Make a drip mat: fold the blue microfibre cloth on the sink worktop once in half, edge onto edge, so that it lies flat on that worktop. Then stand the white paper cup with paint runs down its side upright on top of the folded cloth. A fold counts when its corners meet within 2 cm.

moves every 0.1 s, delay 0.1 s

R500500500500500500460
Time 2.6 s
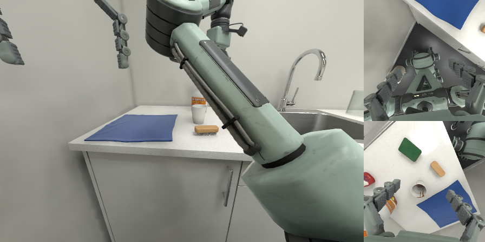C520 R532503379500600500423500437116e495481313 L459498302500600500577500563116e415475240

R504499501500500497460
R510496501499499492460e501499500
R519491503499499484500e500502503
R529485505499498476460e497509507
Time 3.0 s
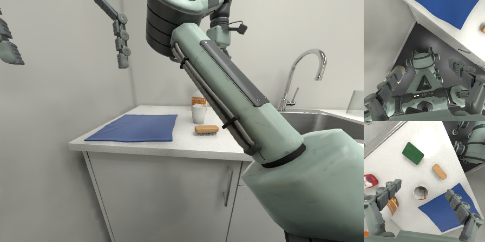C520 R535502379509600499423506436108e495481313 L459498302500600500577500563116e415475240

R534479505497498470460
R536472504495498466460
R532468500492500464460
R524467496489503464500
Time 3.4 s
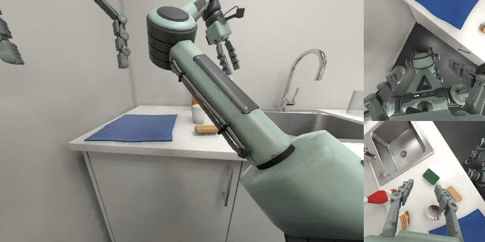C520 R550491381552585495435536433052e494486318 L459498302500600500577500563116e415475240

R515467492486505465500
R507466488484508466500
R501464486484511467500e496528515
R497463485483513468500e499527515
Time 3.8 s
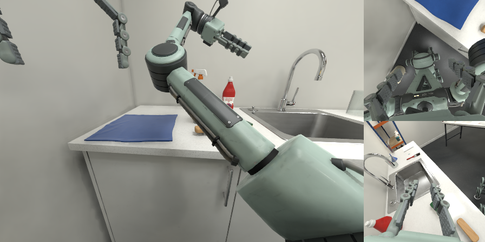C520 R556476377585545474451550428034e491498325 L459498302500600500577500563116e415475240

R494462485483516470500
R489462485483519472500
R485463486483521473500
R481465487484524474500
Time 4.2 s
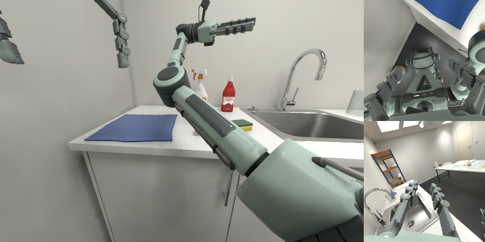C520 R551457370582490443455552427034e495511334 L459498302500600500577500563116e415475240

R478467489486527476500
R476470491488528478500
R474474492491530478500
R472478494493532479500
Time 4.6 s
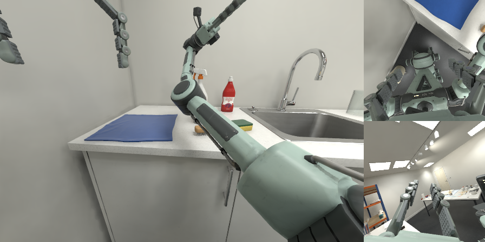C520 R540444366543456421445556438034e508517342 L459498302500600500577500563116e415475240

R471486498496533480500
R470494501498533481500
R469502504500533481500e532505508
R468510507503533481500
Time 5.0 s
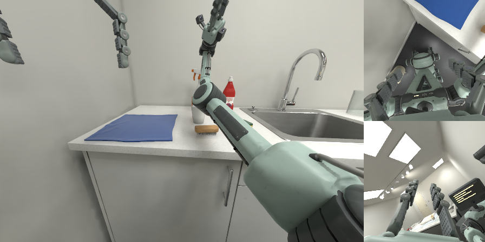C520 R527441366488448415439571465034e523519347 L459498302500600500577500563116e415475240

R468518510506533480500
R469526513508532480500e537512506
R471534516511530480500e542514504
R473540518513527480500e540511502
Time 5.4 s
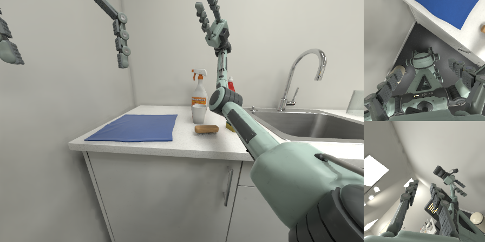C520 R513452372438469428455589500034e539523350 L459498302500600500577500563116e415475240

R474545520515524479500e537506499
R474551524517523477500e534502498
R477556527520521475500e532498495
R480558528521518474500e526495495
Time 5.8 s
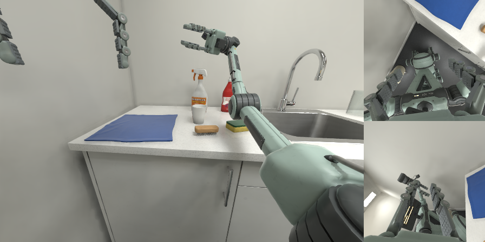C520 R502473382413510452492594533034e553525349 L459498302500600500577500563116e415475240

R482559530521515473500e519492495
R484558532521513472500e509492497
R486558533521511471500e501494499
R487557534521509471500
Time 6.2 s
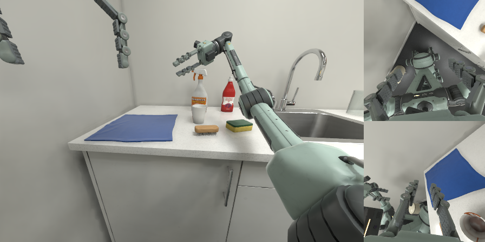C520 R496496394417551476532577555034e558523347 L459498302500600500577500563116e415475240

R488556535521507470500
R488556535521506470500
R489553534519506471500
R491547532517505473500
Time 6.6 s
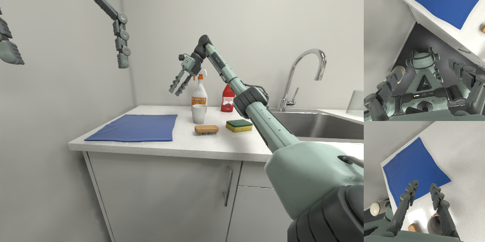C520 R490524411452587507567531568034e553522348 L459498302500600500577500563116e415475240

R493537526515503478500
R495526518512502484500
R497515510508501490500
R498506504
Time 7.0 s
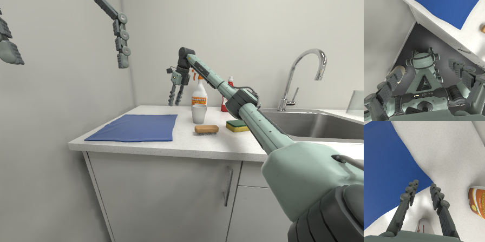C520 R488536420476594524573501568034e548524349 L459498302500600500577500563116e415475240

hold
hold
R499505502
R498512504
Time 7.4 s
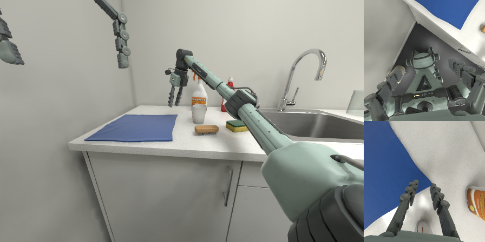C520 R488537420477594525573500568034e548524349 L459498302500600500577500563116e415475240

R498519507
R497523508
R497524507
R498521505
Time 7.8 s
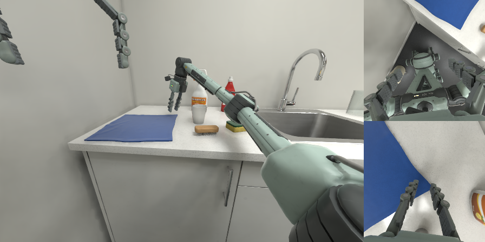C520 R487545423477594525573500568034e548527350 L459498302500600500577500563116e415475240

R499516502
R499512501
R500506500
hold
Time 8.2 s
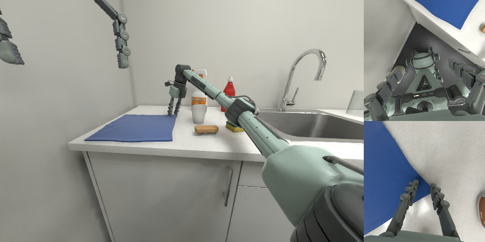C520 R486551424476594526573500568034e550531350 L459498302500600500577500563116e415475240

hold
hold
R500504500499500499490
R500504500499500499490
R500504500500500500490
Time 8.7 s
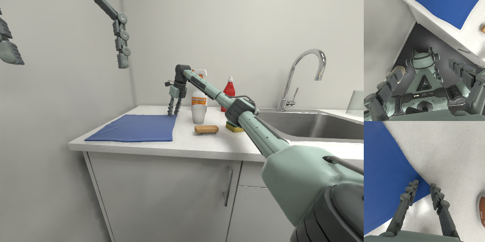C520 R486551424477594525573500568034e549531350 L459498302500600500577500563116e415475240

hold
R500504501499500500490
R501503501499500499490
R501503501500500499490
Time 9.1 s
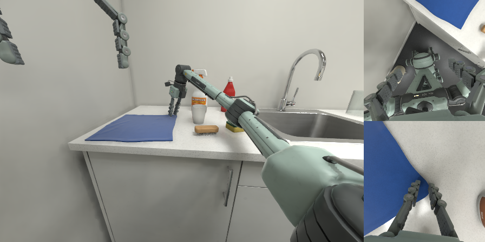C520 R486551424476594525573500568024e549531350 L459498302500600500577500563116e415475240

R500504501500500500490
R500503501500500500492
R500503500500500499493
hold
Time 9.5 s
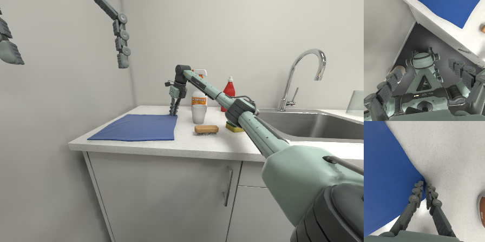C520 R486552424476594525573500568005e550531350 L459498302500600500577500563116e415475240

hold
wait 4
R500502500499500500500
hold
hold
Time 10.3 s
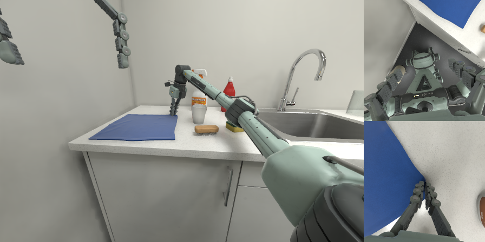C520 R486552424477594525573500568005e549531350 L459498302500600500577500563116e415475240

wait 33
R497496497501497499500
R492489492503495499500
R485479486505492498500
R481471482507490498500
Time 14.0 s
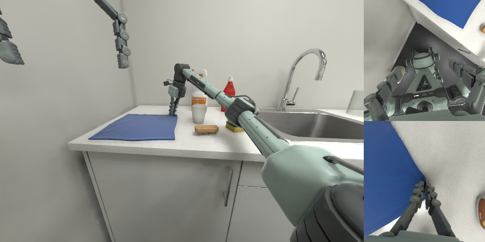C520 R484550423476594526570498571005e549530350 L459498302500600500577500563116e415475240

R477467478508488498500
R477468475508487497500
R476472471507487497500
R476478468507488497500
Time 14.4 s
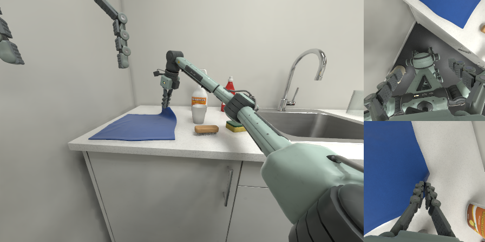C520 R474534412475591534555485582005e547525349 L459498302500600500577500563116e415475240

R478489463508488497500
R481499460508487497500
R486510459507487497500
R490517459507487498495
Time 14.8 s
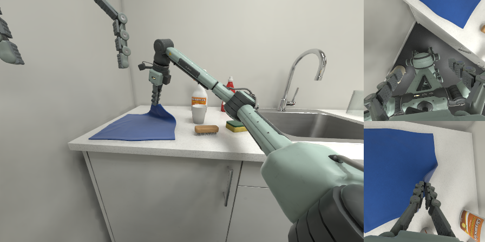C520 R465531395472587540537471588005e549527349 L459498302500600500577500563116e415475240

R495521458507487498500
R501522459507487497500
R509519459507487497500
R517514460506488497500
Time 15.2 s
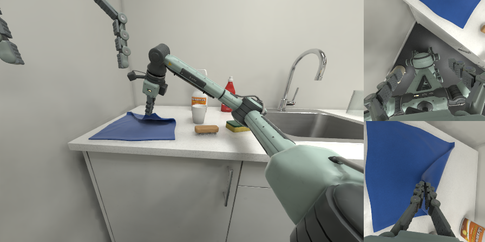C520 R463538379467583545521460589003e556531349 L459498302500600500577500563116e415475240

R526507464506488497500
R533502469507487496500
R536502474507487496500
R535506479506489496500
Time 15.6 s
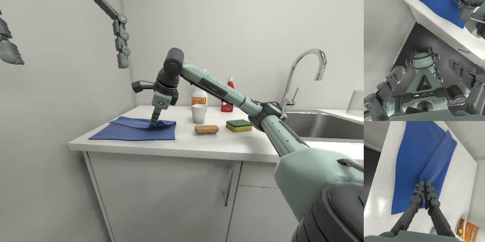C520 R475542361461579548500448585003e576534343 L459498302500600500577500563116e415475240

R528509486504492497500
R519509492502494498500
R509506497501497499500
hold
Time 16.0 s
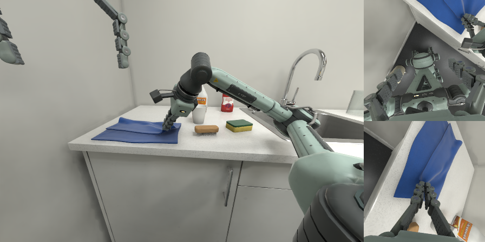C520 R486545355458577548489443581003e587535336 L459498302500600500577500563116e415475240

hold
hold
R504499496
R509499492500501500500
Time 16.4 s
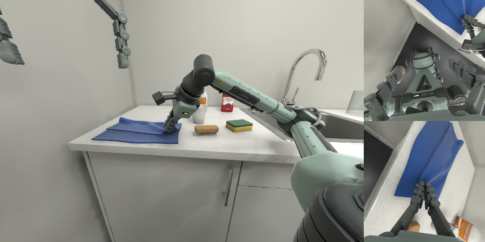C520 R487545355459577549489443581003e588535336 L459498302500600500577500563116e415475240

R513501488500503500500
R514504486500503500500
R511507488500503499500
R507509492
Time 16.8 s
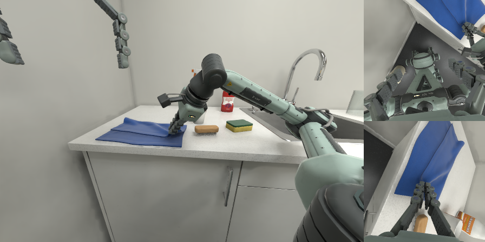C520 R492546350460577551492442581003e592535333 L459498302500600500577500563116e415475240

R503506496
R501502499
hold
hold
R500503500 L497504507500500500460e502498499
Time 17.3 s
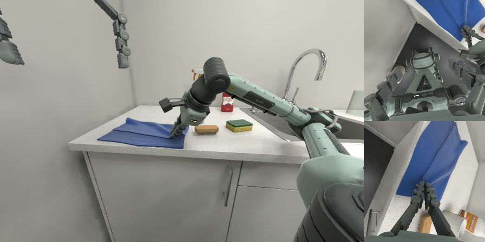C520 R493548348461577551492443582003e593535332 L459498302500600500577500563116e415475240

R499505501 L493508515500500500460e505496498
R498504504 L488513524502501502460e508494499
R497502505500499501500 L484517532505501504460e506499503
R495502507500497501500 L481520538508501506460e502505508
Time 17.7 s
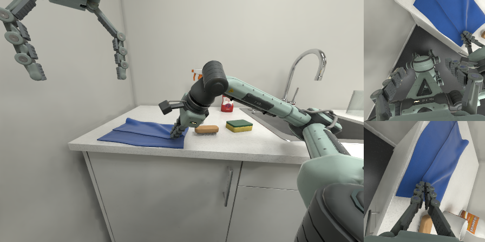C520 R492550350461577550492443582003e593536332 L454504312497600503578500563091e418474241

R494501510500496500500 L479523541510502507460e499509511
R494500510500497500500 L479523542510502507460e499510511
R494500510500497500500 L479523542510502507460e499510511
R494501510501496500500 L480523542510502507460
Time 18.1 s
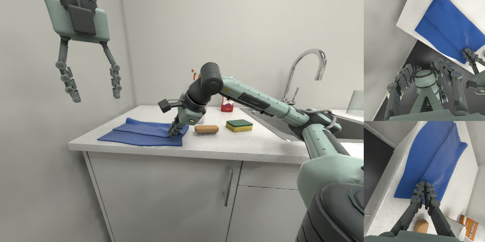C520 R489550354458577548488443581003e593536332 L445514330488598517580500560058e418478246

R494501510500496500500 L480523542510502507465
R494500510500497500500 L480523542511502507500
R494500510500497500500 L479524542511502508500
R494501510500497500500 L479524542510502508500
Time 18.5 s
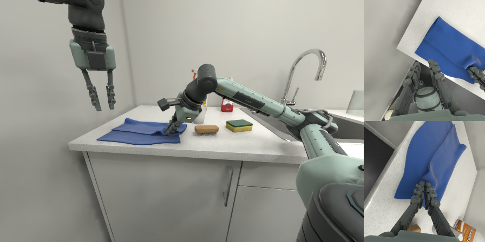C520 R487550358456577546484443580003e592536333 L436524349478592531581500558023e418484252

R494500509500497500500 L480523542510502507500
R496500505501498500500 L481522539510502506500
L482520535509502506500
L487515527507501504500
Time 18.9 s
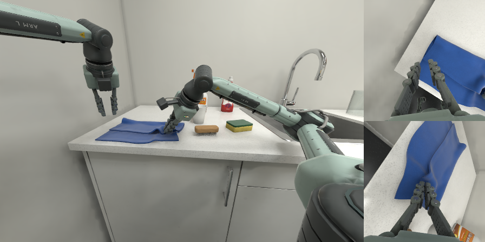C520 R485550361455577545482442580003e591537334 L428534366471585543583500556023e419491259

L492510519504501502500
R500500500 L496505510
hold
L500500500
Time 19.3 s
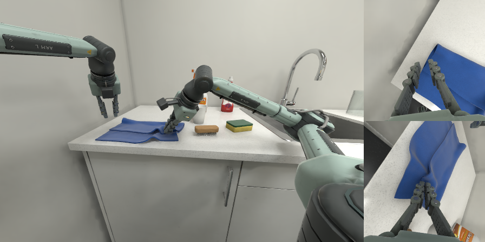C520 R485550361455577545482442580003e591537333 L425536371470583546584500555023e419494261

hold
R501501500
R505501498500501500500 L505502500
R509500495500503500500 L510503500
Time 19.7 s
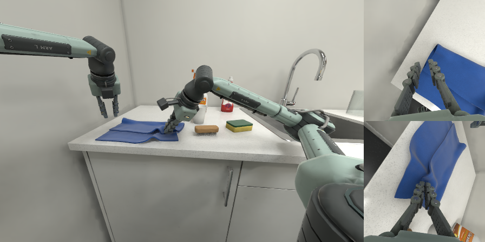C520 R486550360455577546482442580003e592537333 L426537371469583547583500555023e419494261

R511500494500504500500 L513504500
R511501494500504500500 L512504500
R511501493499503499500 L512505500
R510500494499503499500 L511504499
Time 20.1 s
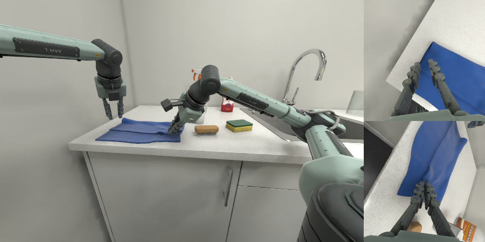C520 R491550357458577548487443581003e595536330 L431538371469583547583500555023e421494262

R506500497 L507502499
R502500499500501500500
hold
hold
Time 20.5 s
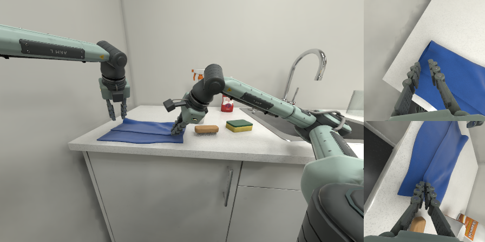C520 R492550356459577549489443581003e596536329 L433539371469583547584500555023e422493262

L498507502
L495514504
L494519505
L495521504
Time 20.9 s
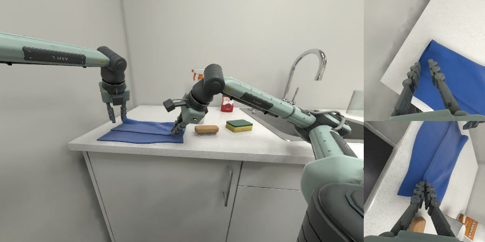C520 R492550356459577549488443581003e596536329 L432544372470583547584500555023e421496264

L497519502
L499514501
L500507500
hold
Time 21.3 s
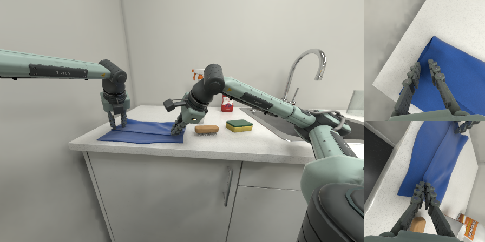C520 R492550356459577549488443581003e596536329 L431550373469583547583500555023e419498264

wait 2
L500501501500500500490
L500501501500500500490
L500501500500500500490
hold
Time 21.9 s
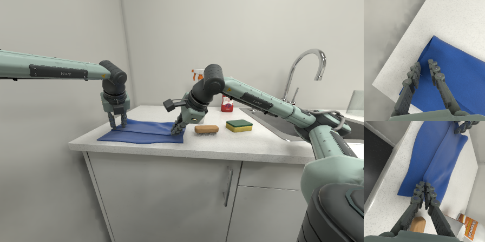C520 R492550356459577549488443581003e596536329 L431550373469583547584500555019e419498264

L500500500500500500493
L500500500500500500493
hold
hold
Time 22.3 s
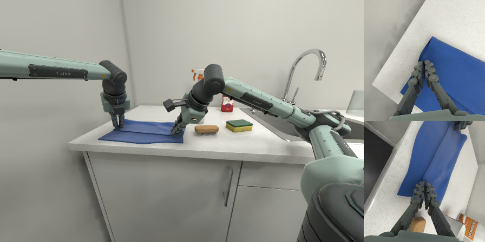C520 R492550356459577549488443581003e596536329 L431550372469583547584500555004e419498264

hold
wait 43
R500495501 L500494501
R501489502 L500487501
R501483504 L501480500498500503500
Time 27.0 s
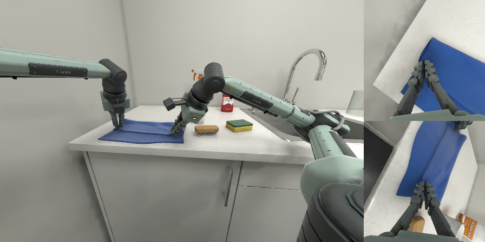C520 R493548357459577548488443581003e595536330 L431547373469583547583500555004e420497264

R501479505 L501476499496501506500
R501477505 L501474498495502508500
R500477505e492494506 L501475497495502508500
R501479506 L500477496495502508500
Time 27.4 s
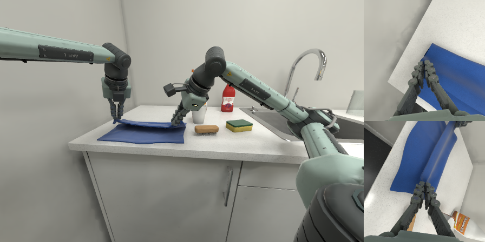C520 R493538359459577548488443581003e592534333 L431537372462582542584512553004e428494266

R501482505 L499480494495502508500
R500486504 L499486494496501506500
R500490503 L499491495497501505500
L499495497
